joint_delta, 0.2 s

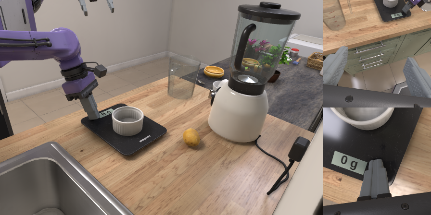R joints 136 81 39 125 51 85 35, 468 -355 38, 32 -9 -94, -27 -96 0, 0. L joints 142 58 65 128 108 48 -19, 428 47 270, 36 -67 -65, -92 -36 -13, 94. Torso joints 748. Camera 602 -951 429, 10 85 -51, 99 -6 9

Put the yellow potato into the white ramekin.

R506501502501502508495501
